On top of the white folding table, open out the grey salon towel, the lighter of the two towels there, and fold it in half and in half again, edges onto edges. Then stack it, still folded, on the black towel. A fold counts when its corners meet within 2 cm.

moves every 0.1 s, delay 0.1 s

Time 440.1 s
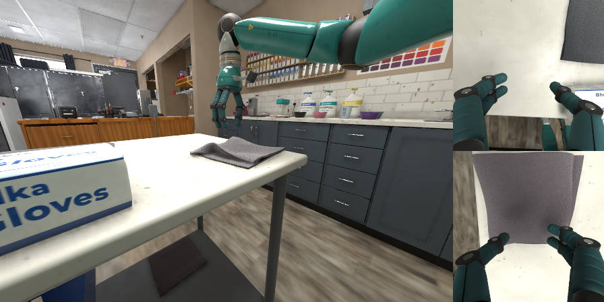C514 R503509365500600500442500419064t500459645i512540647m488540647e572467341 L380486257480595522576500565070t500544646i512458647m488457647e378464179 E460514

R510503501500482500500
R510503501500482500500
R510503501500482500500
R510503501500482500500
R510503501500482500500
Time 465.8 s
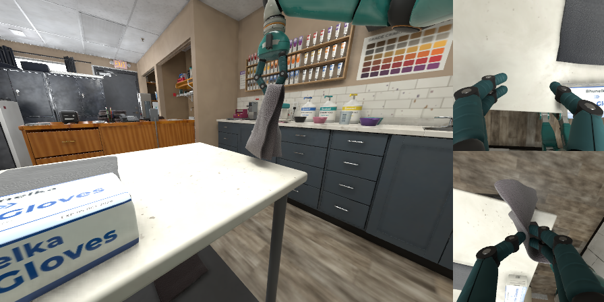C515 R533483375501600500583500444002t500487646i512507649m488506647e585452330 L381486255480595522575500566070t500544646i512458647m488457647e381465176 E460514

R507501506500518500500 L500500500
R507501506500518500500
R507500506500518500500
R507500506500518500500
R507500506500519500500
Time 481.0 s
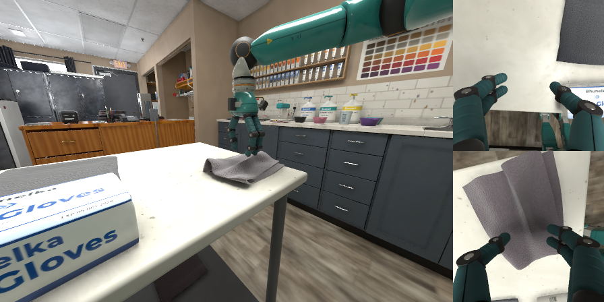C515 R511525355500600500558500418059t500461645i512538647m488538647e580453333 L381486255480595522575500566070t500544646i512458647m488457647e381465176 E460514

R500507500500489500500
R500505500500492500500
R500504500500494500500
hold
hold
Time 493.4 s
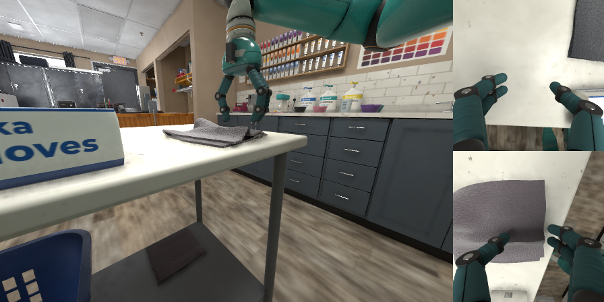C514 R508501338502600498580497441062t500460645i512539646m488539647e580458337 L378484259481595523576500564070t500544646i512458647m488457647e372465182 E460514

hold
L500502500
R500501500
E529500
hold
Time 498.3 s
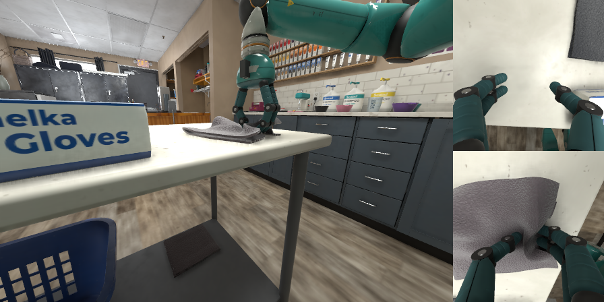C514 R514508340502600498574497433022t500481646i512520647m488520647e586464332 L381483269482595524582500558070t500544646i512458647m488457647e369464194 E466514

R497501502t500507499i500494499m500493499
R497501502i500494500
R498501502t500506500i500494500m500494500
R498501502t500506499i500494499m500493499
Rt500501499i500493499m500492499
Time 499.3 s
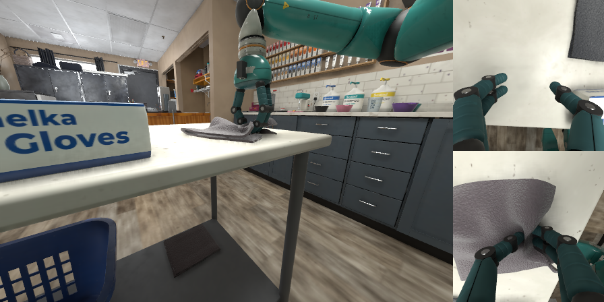C514 R513508341502600498574497433010t500484646i512510648m488514647e584465333 L381483269482595525582500558070t500544646i512458647m488457647e369464194 E466514

Rt500513495i500490495m500488496
R500498500t500518492i500486493m500484494
R499492501501500501500
R498484502502499502500
R497478503502499503500
R495475505502500503500
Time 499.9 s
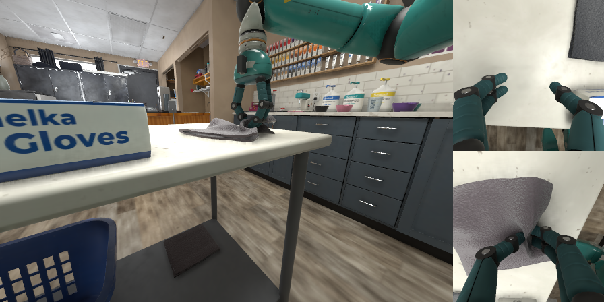C514 R512504342501600499575499434005t500487645i512509647m488511647e584464333 L381483269482595524582500558070t500544646i512458647m488457647e369464194 E466514

R493475507503501503500e494489502 Le500499500
R491478508503501503500e493488502
R492482508502501502500e494491502
R494487506502500502500e495491501
R495490505e498492500
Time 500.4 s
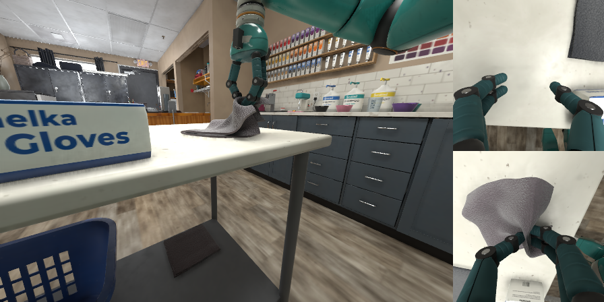C514 R509492346495600504574506433005t500487645i512508647m488510647e581459334 L381483269482595524582500558070t500544646i512458647m488457647e369464194 E466514

R497493503501500501500
hold
hold
hold
hold
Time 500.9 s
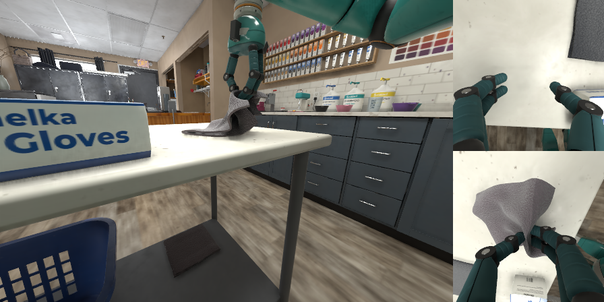C514 R507489347494600505574508433005t500487645i512508647m488510647e580457335 L381482269482595524582500558070t500544646i512458647m488457647e369464194 E466514

hold
hold
hold
hold
hold
hold
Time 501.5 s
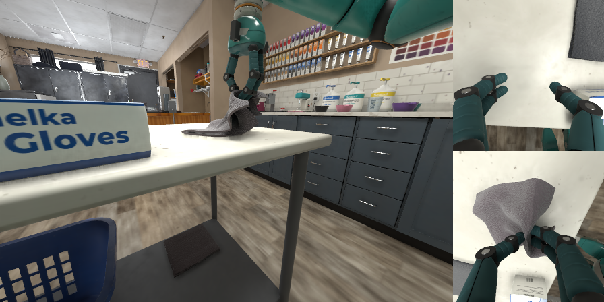C514 R507489347494600505574508433005t500487645i512508647m488510647e580457334 L381482269482595525582500558070t500544646i512458647m488457647e369464194 E466514

hold
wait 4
R500498500 L500498500
R500493500e499498501 L500493500e500494499
R500485500501500501500e498493500 L500485500e502485498
R500478500e499485499 L500478499501500501500e503478497
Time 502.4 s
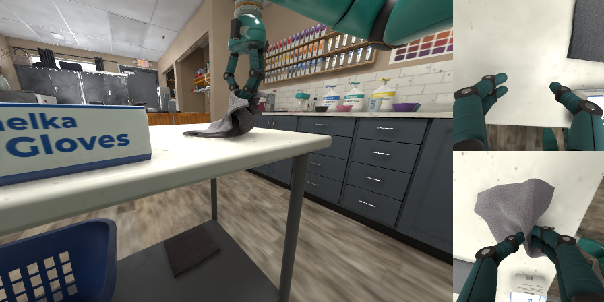C514 R507487347493600505574508433005t500487645i512508647m488510647e580458335 L381481269482595525582500558070t500544646i512458647m488457647e369464194 E466514

R500474500e498479499 L501474499e503475498
R500470499e497478499 L501469500e503472500
R501471499501500500500e497479498 L500470500e503473500
R501477500e499480497 L500477499e503477497
R500478500e500479497 L501479499501500500500e504477496
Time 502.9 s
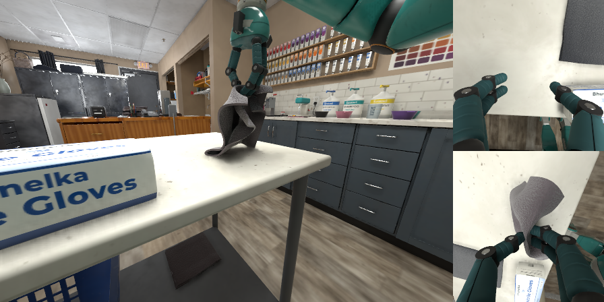C514 R510487346493600507573510433005t500487645i512508647m488510647e581461333 L383480269482595526582500557070t500544646i512458647m488457647e372464194 E466514

R500478499e499479496 L500478500e504476496
R500480499e500479495 L500480500e505476496
R500480500e501477494 L500479500e506474495
R500480500e500477493 L500479500e507474495
R500482500e500478492 L500483500e508475495
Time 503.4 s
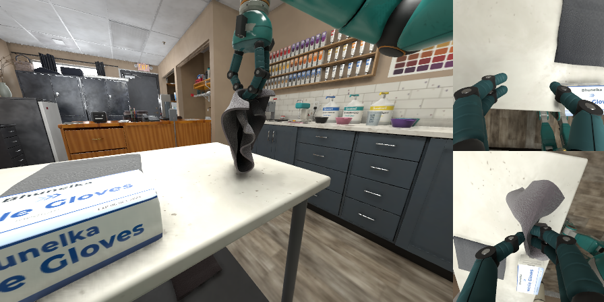C514 R511486341493599507573510433005t500487645i512508647m488510647e582460325 L385479264482595527582500557070t500544646i512458647m488457647e376462186 E466514

R500489501499500500500e500481491 L499490501499500500500e509478493
R499498501499500499500e499490494 L499499501498500499500e506487496
R499505501499500499500 L499505501
hold
hold
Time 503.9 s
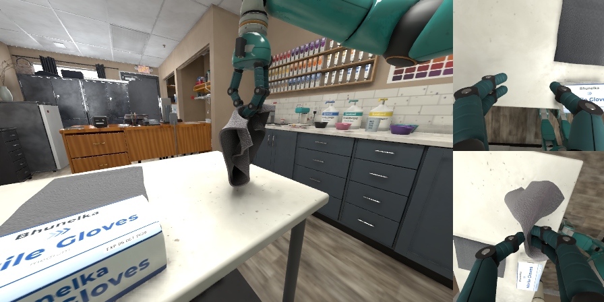C515 R514502342494600505573508432005t500487645i512508647m488510647e584471322 L386495267484596524583500556070t500544646i512458647m488457647e380471187 E466514

hold
L501498499
hold
hold
hold
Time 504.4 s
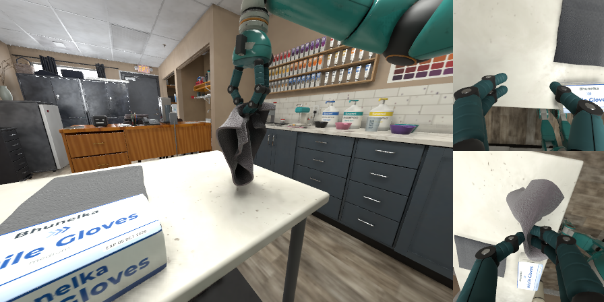C514 R515495344494600505573508432005t500487645i512508647m488510647e586466325 L388489268483595525582500557070t500544646i512458647m488457647e383466188 E466514

hold
R500499500
hold
hold
hold
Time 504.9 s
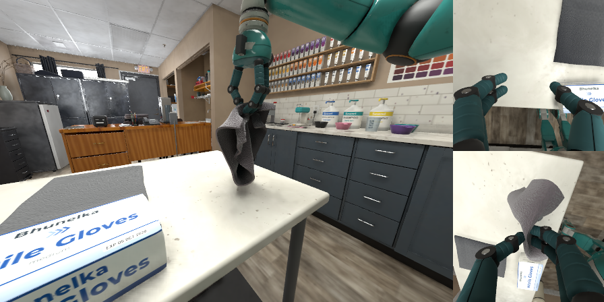C514 R515495344494600505573508432005t500487645i512508647m488510647e586466325 L388489268483595525582500557070t500544646i512458647m488457647e383466188 E466514

L500499500
hold
hold
hold
hold
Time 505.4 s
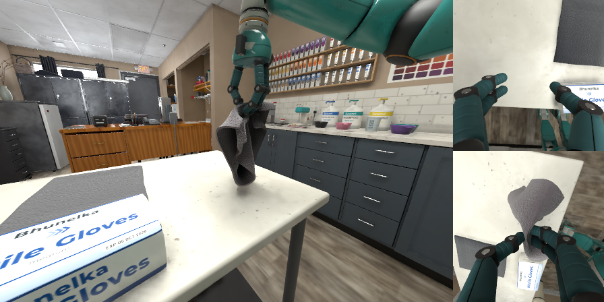C514 R515495344494600506573508432005t500487645i512508647m488510647e586466325 L388488268483595525582500557070t500544646i512458647m488457647e383466188 E466514

hold
hold
hold
hold
hold
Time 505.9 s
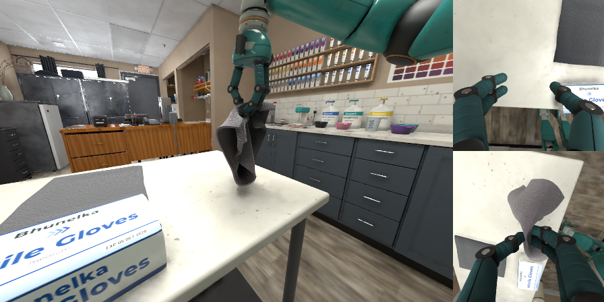C514 R515495344494600506573508432005t500487645i512508647m488510647e586466325 L388488268483595525582500557070t500544646i512458647m488457647e383466188 E466514

hold
hold
hold
hold
hold
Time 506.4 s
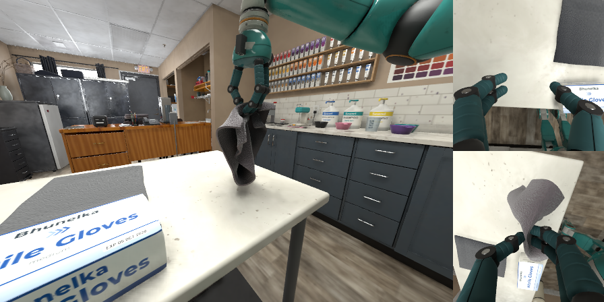C514 R515495344494600506573508432005t500487645i512508647m488510647e586466325 L388488268483595525582500557070t500544646i512458647m488457647e383466188 E466514

hold
hold
hold
hold
hold
hold
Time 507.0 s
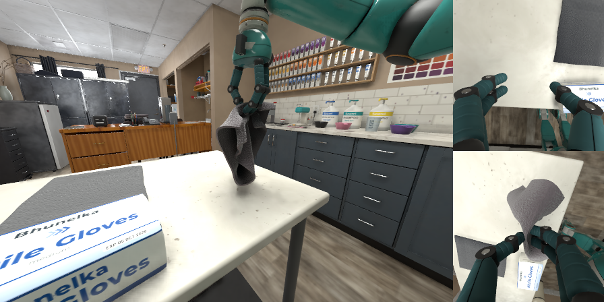C514 R515495344494600506573509432005t500487645i512508647m488510647e586466325 L388488268483595525582500557070t500544646i512458647m488457647e383466188 E466514

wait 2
R499500499500505500500e500495500
R498499499499510499500e500490499
R497499498499514499500e499487499
R497498498499517500500e499487499
R497501497498518500500e499488499
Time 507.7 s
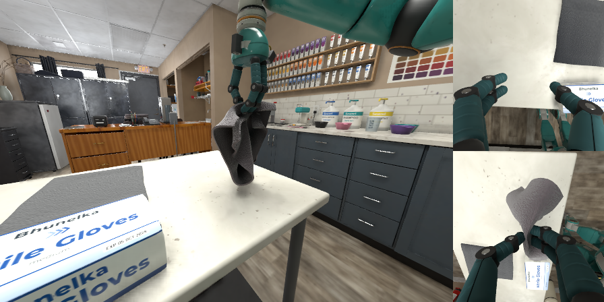C514 R515495344495600505561507421005t500487645i512508647m488510647e586462325 L388488268483595525582500557070t500544646i512458647m488457647e383465188 E466514

R497499498498518500500
R497498498499518499500e496492500
R497500497498518499500
R497499498498519499500
R497500498498519499500
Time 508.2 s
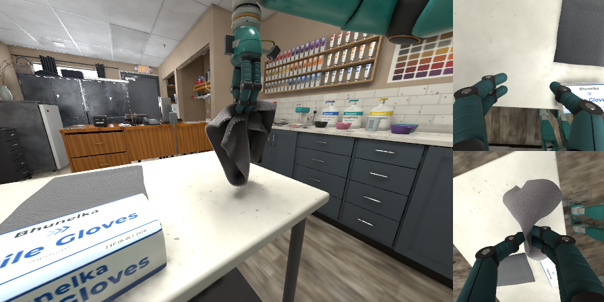C514 R513495342498600503531503405005t500487645i512507647m488510647e584457325 L388488268483595525582500557070t500544646i512458647m488457647e383466188 E466514

R497500497499518499500
R497500497499518500500
R496499498499518500500
R496499498498518499500e496493500
R497500498499518499500e497490499
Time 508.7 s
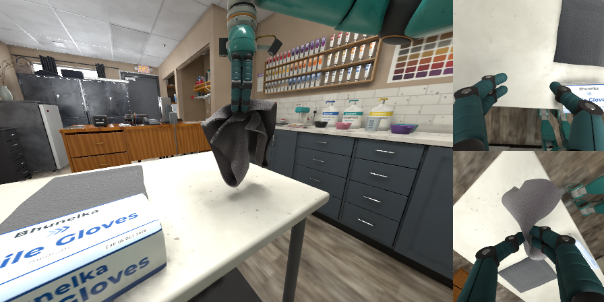C514 R511495341500600501496501400004t500487645i512507646m488510647e582457325 L388488268483595525582500557070t500544646i512458647m488457647e383465188 E466514

R497500498500518500500
R497500498500518500500
R497500498500519500500
R497500498500519500500
R496500497500518500500
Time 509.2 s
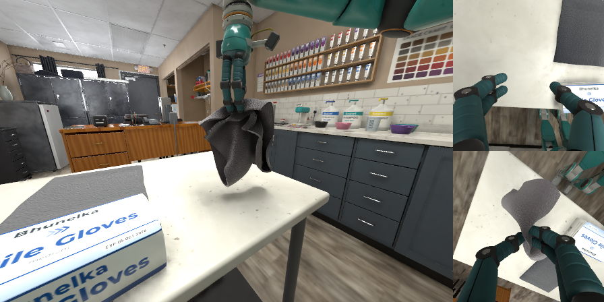C514 R510495340500600500462500408003t500488645i512506646m488510647e580455325 L388488268483595525582500557070t500544646i512458647m488457647e383466188 E466514

R497500497500518500500
R497500498500518500500
R497500498500518500500
R496501498500518500500t500515493
R497502498500518500500
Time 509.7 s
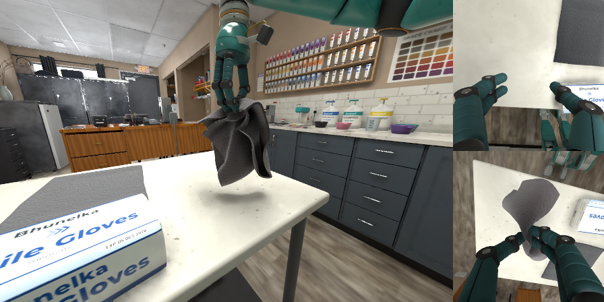C514 R508495339500600500433500426003t500488645i512506646m488509646e579454325 L388488268483595525582500557070t500544646i512458647m488457647e383465188 E466514

R499503499500518501500
R503509502498513503500e508500498
R507516505497508504500
R513521509496504506500
R518523512495501508500
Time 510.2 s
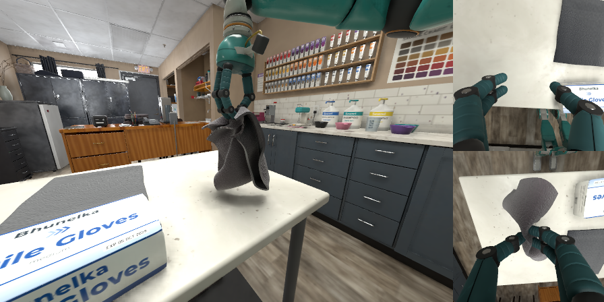C514 R509500340496600497417495444002t500488645i512506646m488509646e582455325 L388488268483595525582500557070t500544646i512458647m488457647e383466188 E466514

R522521515494500509500
R524520516494499509500
R525520517494499509500
R525520517494500508500
R524520516495500508500
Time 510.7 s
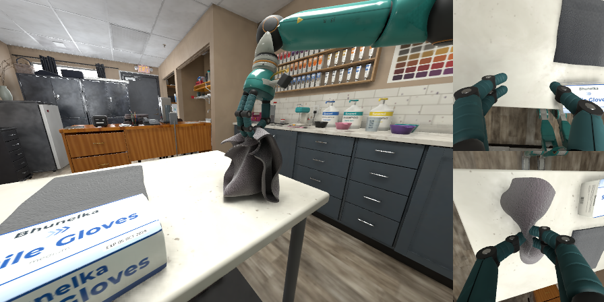C514 R521512348479597486420475446002t500489645i512506646m488509647e597460320 L388488268483595525582500557070t500544646i512458647m488457647e383466188 E466514

R523521515495500509500
R523522515495500508500
R522523515494500508500
R522524515494500508500
R522524515495500508500
